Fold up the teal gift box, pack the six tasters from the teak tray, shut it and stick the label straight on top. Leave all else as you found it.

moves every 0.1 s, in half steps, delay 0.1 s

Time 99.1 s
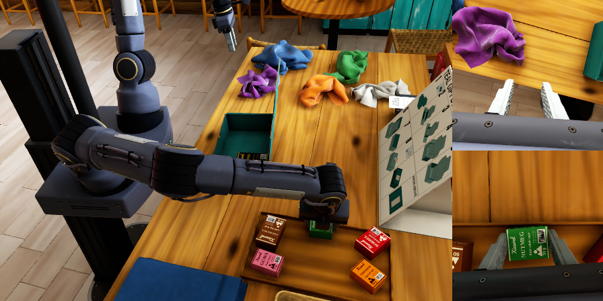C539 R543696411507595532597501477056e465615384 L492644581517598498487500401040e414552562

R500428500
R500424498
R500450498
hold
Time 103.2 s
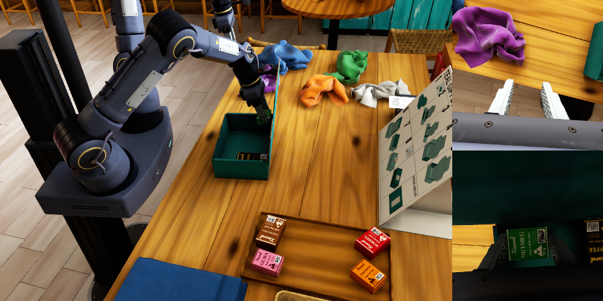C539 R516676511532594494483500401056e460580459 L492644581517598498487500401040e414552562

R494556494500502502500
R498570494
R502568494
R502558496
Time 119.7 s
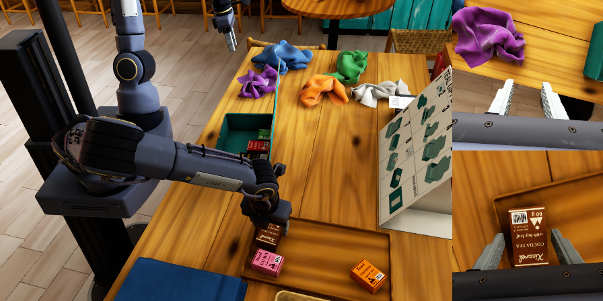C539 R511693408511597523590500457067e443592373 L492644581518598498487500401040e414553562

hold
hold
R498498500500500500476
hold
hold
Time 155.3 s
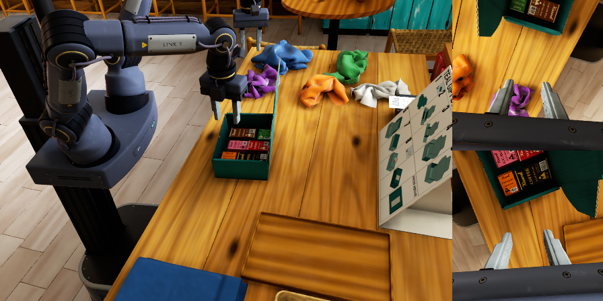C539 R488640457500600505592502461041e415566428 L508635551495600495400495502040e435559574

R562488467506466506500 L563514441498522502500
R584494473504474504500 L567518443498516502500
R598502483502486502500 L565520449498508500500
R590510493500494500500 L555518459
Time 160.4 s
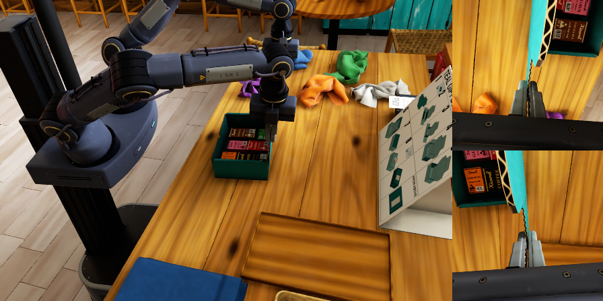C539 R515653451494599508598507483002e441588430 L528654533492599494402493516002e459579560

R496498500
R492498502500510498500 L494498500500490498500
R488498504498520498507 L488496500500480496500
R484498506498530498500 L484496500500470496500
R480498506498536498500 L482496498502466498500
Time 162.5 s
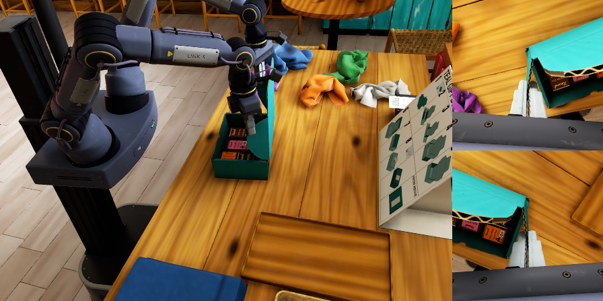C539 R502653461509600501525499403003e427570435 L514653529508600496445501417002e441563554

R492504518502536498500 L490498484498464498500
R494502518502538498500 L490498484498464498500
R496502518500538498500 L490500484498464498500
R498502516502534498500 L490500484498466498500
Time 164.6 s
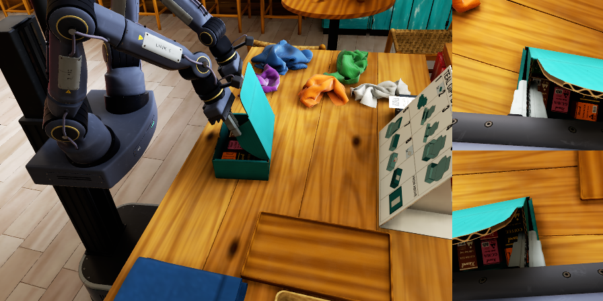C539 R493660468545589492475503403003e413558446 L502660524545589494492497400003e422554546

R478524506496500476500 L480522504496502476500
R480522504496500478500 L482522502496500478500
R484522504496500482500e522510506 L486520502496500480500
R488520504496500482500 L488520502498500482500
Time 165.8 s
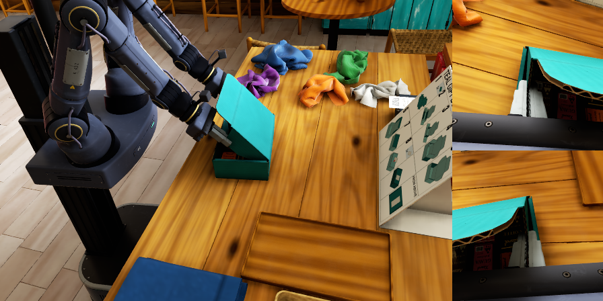C539 R487669470570570488477506403003e417558454 L496668525570570489490495401002e416559526

hold
hold
hold
hold
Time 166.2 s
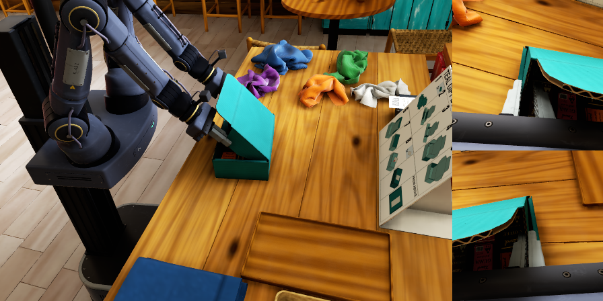C539 R487669470570570488477506403002e417558453 L496669525570570489490495401017e416560526

hold
L488488504
L472472508502502500500
L468464524504506504500
L477470546506508510500
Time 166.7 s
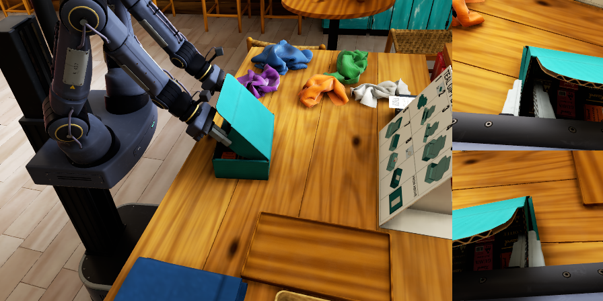C539 R487669470570571488477506403002e417558453 L493665526570571489488496401016e412558528

R500500502 L495480568508506516500
R500500502500500500500 L513486580508506520500
L533482560508504526500
L552476527508502530500
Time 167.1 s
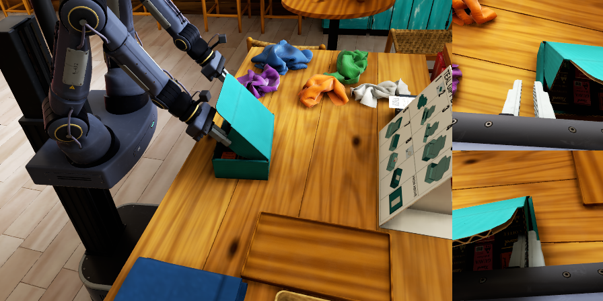C539 R486669470570571488477506403002e417558453 L493661540560579490484499401016e412551549

L564470495508500534500
L566468481506500536500
L556470469504500536500
L541476459504500536500
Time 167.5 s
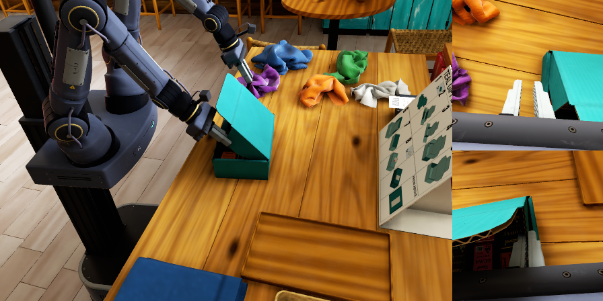C539 R486669470570571488477506403002e417558453 L507655539538592494483500401016e423553563

L517488446504500532500
L495500434504500526500
L479508430504500522500
L473510434504500518500
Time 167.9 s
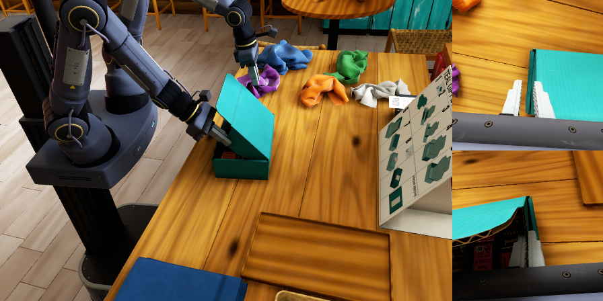C539 R486669470570571488477506403002e417558453 L510653527517599497483500401016e434558555

L471510448502500514500
L472514466
L478512486
hold
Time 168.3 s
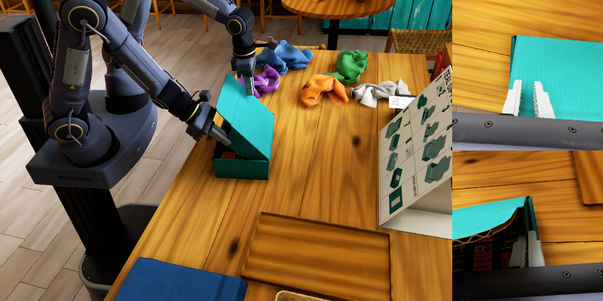C539 R486669470570571488477506403002e417558453 L504656518509600499484500401016e437561548

hold
R500500500500500500514
hold
hold
hold
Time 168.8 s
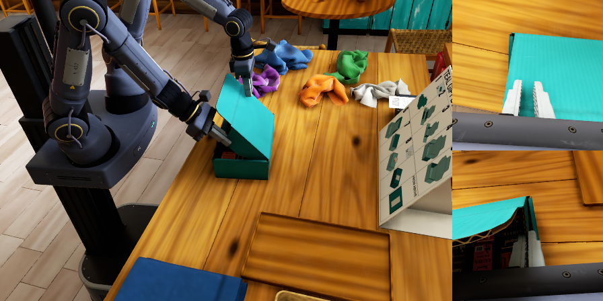C539 R486669470570570488477506403002e417558453 L504656517509600499484500401016e436560548

hold
hold
hold
R488486502
R470466500496496500500
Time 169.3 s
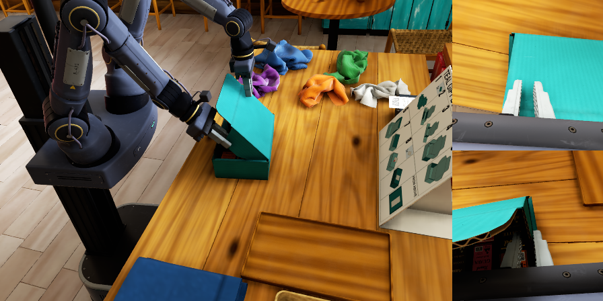C539 R487669470570571488477506403016e417558453 L504656517509600499483500401016e436560548

R462462485496494508505
R467472460498494522500
R479486450502496528504
R489490454504496524500
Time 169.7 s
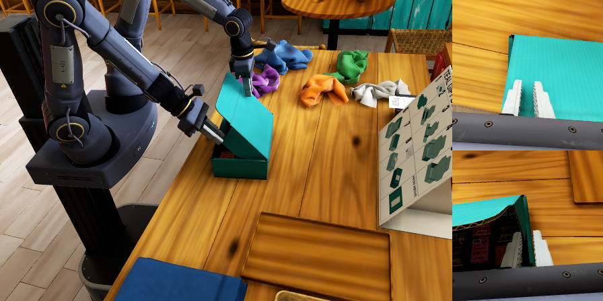C539 R480663466565575488480502402018e405553450 L503656517509600499483500401016e436560548

R493494460504496520500
R493496462504496518500
R492498466510494520500
R492498474520494520503
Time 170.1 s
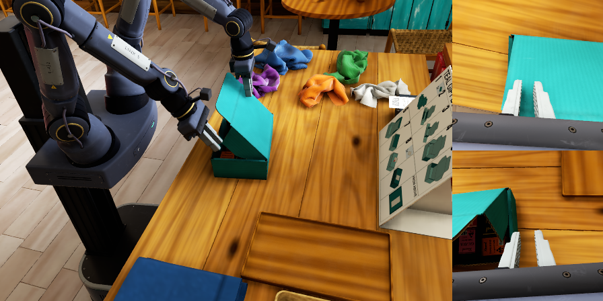C539 R479662457553585493482503402020e399552445 L504656517509600499483500401016e436560548

R492498480528494520506
R492496484530494520500
R492496484532494520509 L496502502
R494496486534494520500 L494506502
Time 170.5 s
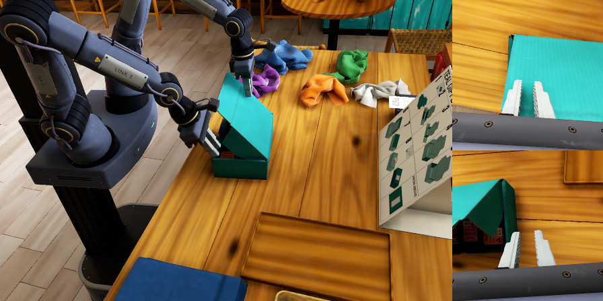C539 R478661452540591511484518403020e397556432 L504656517509600499483500401016e436560548

R494496490534494520500 L490510502
R494496498536494516500 L486512504
R494498506538496513503 L482514504
R492500512538498513500 L480518504
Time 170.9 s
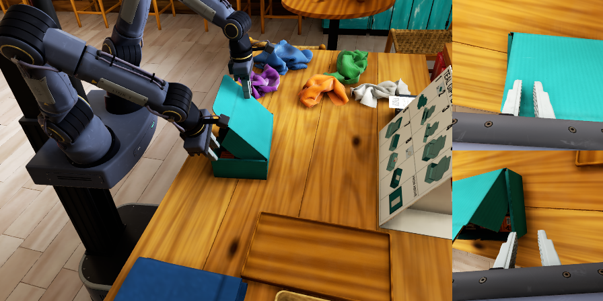C539 R477661449527590535485540410029e398561423 L502658517509600499483500401016e436560548

R490500516536496512500 L480520504
R490500518536496512500 L482522504
R492500516536498512500 L484520504
R490500516536498512500 L486516502
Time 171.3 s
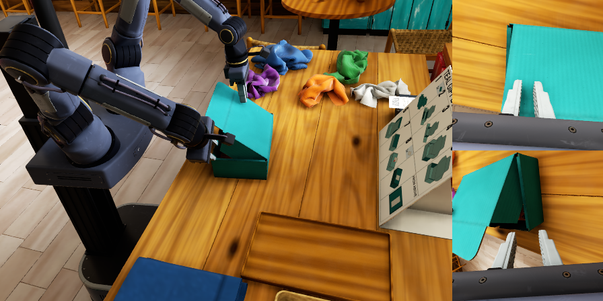C539 R475661452518579559482561423032e402568415 L499662518509600499484500401016e435560548

R488498516538498513503 L490514502
R488496516538496513500 L494510500
R488498514538496511504
R488500514538496511500 L498502500
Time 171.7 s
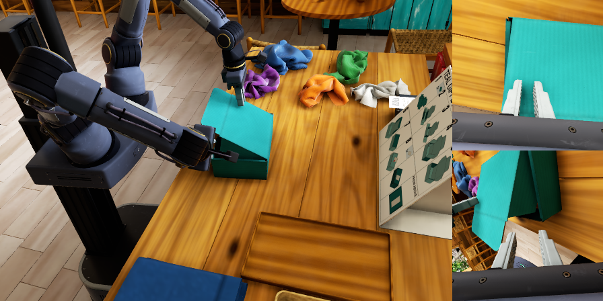C539 R473660455510561578477578442032e406576408 L497665518509600499483500401016e435560547

R490498514536496512500
R490496514536496514500 L498500502
R490494512536496514500
R490494512536496512500
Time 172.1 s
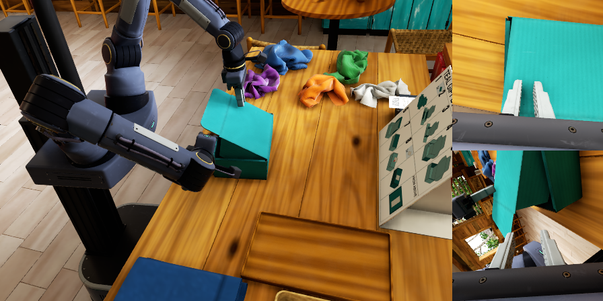C539 R472660458503538592470588464036e410587401 L497666518509600499483500401016e435560547

R490496512536494512503
R490496510536494514500
R490494510536494514504e516570476
R492494510536496512500e514568480
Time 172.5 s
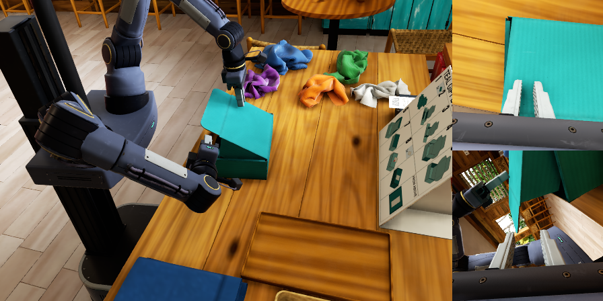C539 R470659460497512599462592487036e414599396 L497666518509600499483500401016e435560547

R492494520532496510500
R499496540522496508500
R501496546510498504500
R500496528
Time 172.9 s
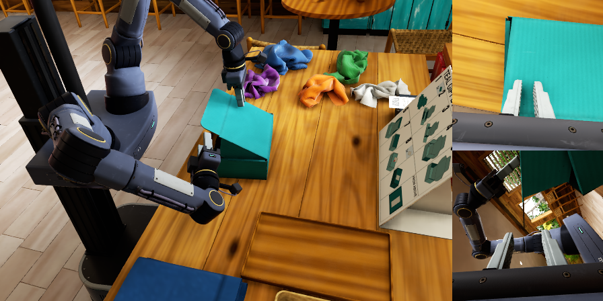C539 R469659464493490599456589506040e418610393 L497666518509600499483500401016e435560547

R498498508500500500500
hold
hold
hold
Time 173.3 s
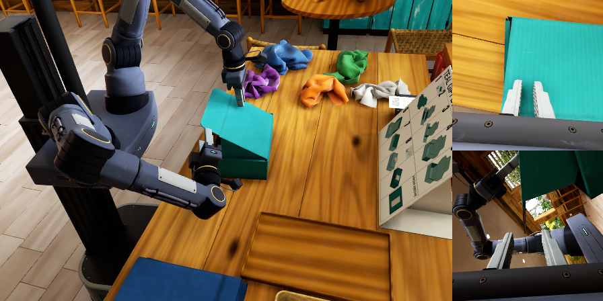C539 R469658467493488599455589508040e419611393 L497666518509600499483500401016e435560547

hold
R500498504
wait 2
R498500502
hold
R498500504500500500487
R500498518
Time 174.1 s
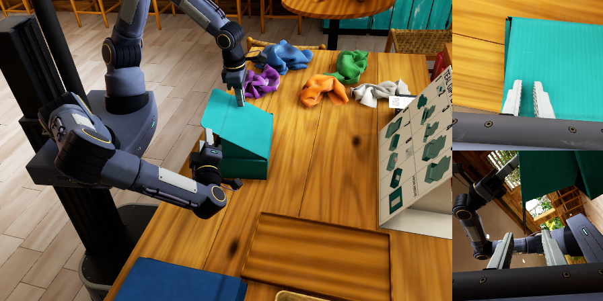C539 R469658467493488599455589508040e419611394 L497666518509600499483500401016e435560547

R504498534500500500474
R505498544
R501498542
R498498528
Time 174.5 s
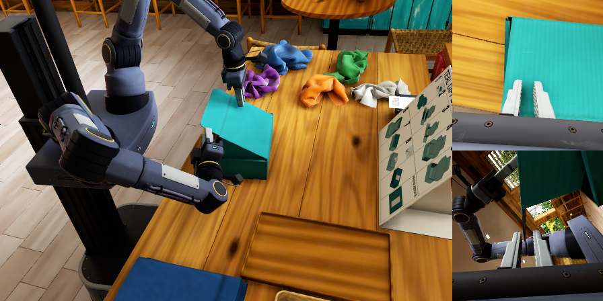C539 R470658473493488599455589508014e421611395 L497666518509600499483500401016e435560547

R498498510
hold
R498498502500500500486
hold
hold
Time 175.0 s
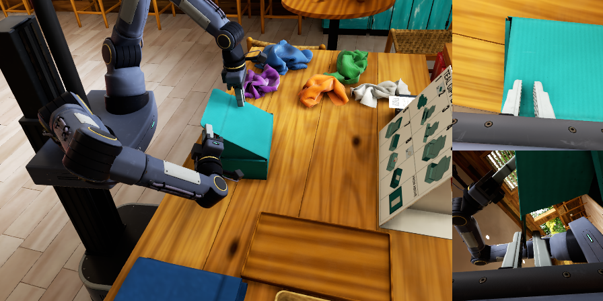C539 R470658476493488599455589508014e422611395 L497666518509600499483500401016e435560547

hold
hold
hold
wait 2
R498502502498500488500
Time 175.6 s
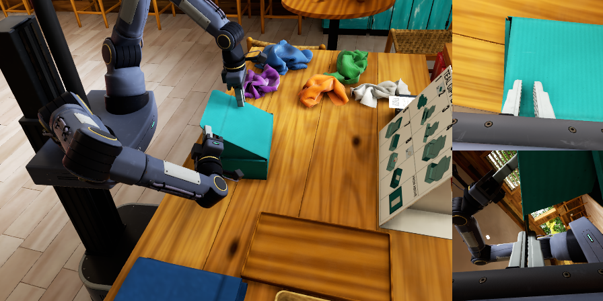C539 R470658476493488599455589508002e422612395 L497666518509600499483500401016e435560547

R498506504496500476500
R496510502494500468500
R496514502494500464500
R494516500491502460500
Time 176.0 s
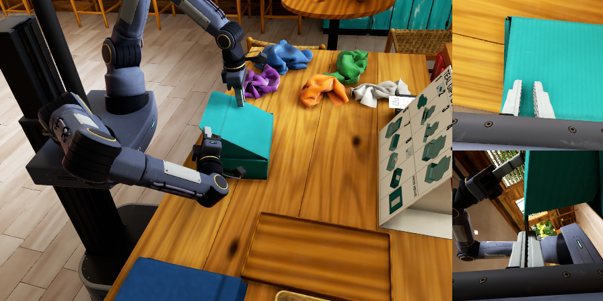C539 R470660476491492599471595505002e422612395 L497666518509600499483500401016e435560547

R496516500491502458500
R498514502493502458500
R498514502493500458500
R500514502491500460500
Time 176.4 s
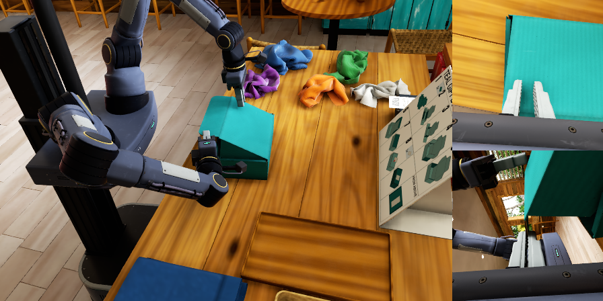C539 R469663476491499600499600501002e420613394 L497666518509600499483500401016e435560547

R500514502491500460500
R502514502493500460500
R502514502493500458500
R504512500491500460500
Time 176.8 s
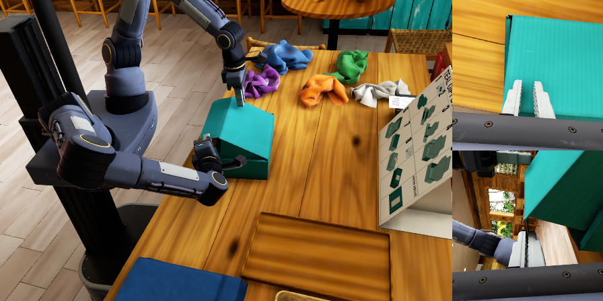C539 R470667476491506599527596496002e419614393 L497666518509600499483500401016e435560547

R504512500491502460500
R506512500493502458500
R506512500493500458500
R508512500493500460500
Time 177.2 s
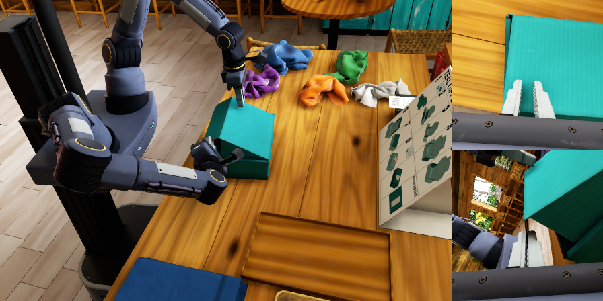C539 R471670476494514599554584491002e417615391 L497666518509600499483500401016e435560547

R508510500493502460500
R508508500493502458500
R510506500493502460500
R510506500493500460500
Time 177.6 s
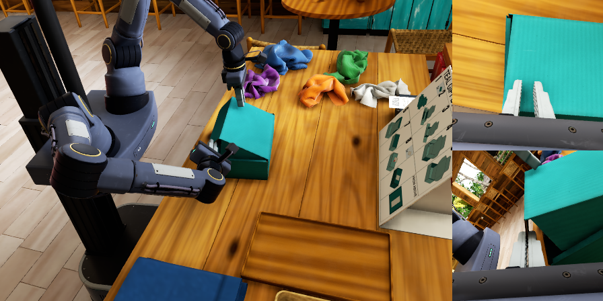C539 R473672476499520598575565488002e415617390 L497666518509600499483500401016e435560547

R510506500493500462500
R508504500494500466500
R506506500496500470500 L498500502
R500514502496500476500 L494508502
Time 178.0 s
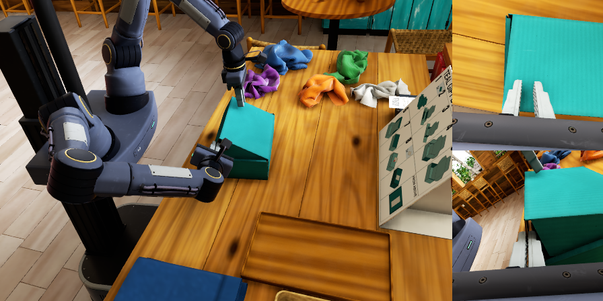C539 R475673475505523597589543485002e413619388 L497666518509600499483500401016e435560547

R494522502498500482500 L488518504
R492526502498502484500 L488522504
R492526502498502486500 L490520504
R494522502 L494512502
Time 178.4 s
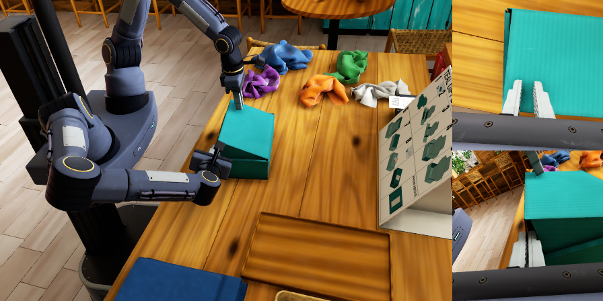C539 R475677475508524597593532484002e411623387 L495669518509600499483500401016e436561547

hold
hold
R498512502 L500504502
R496502502 L502496500
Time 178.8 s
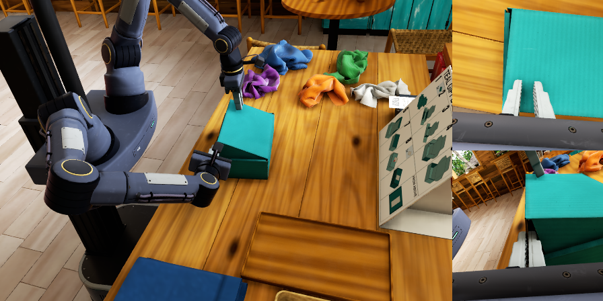C539 R475677475509522597594530485003e410625387 L495669518509600499483500401016e436561547

R500496502494500496500 L504490500
R502492502494500492500 L504486500
R504492502494500486500
R506494502494500480500
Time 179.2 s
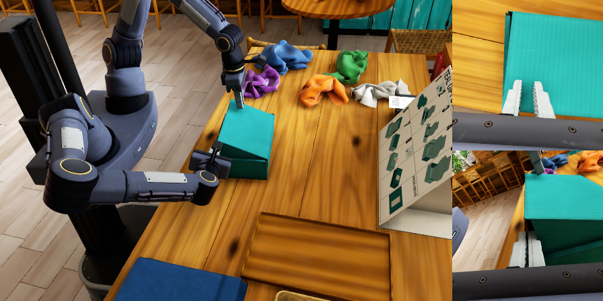C539 R475676476510524597595527483002e410624386 L496667518509600499483500401016e436561547

R506500500494498480500
R502504500496498484500 L498502502
R498508500 L496508502
R494512502 L492510502
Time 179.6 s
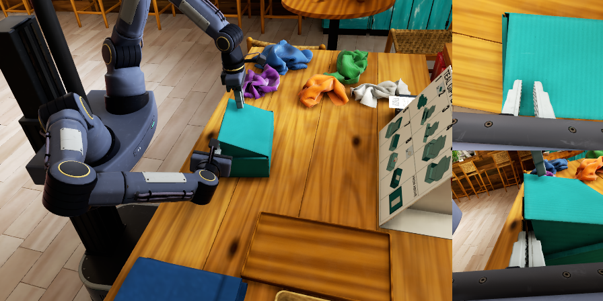C539 R476677475512524596597516484002e409625386 L496668518509600499483500401016e436560547

R492514502 L492510502
R492512504 L494508502
R494508504496500500500 L496506502
hold
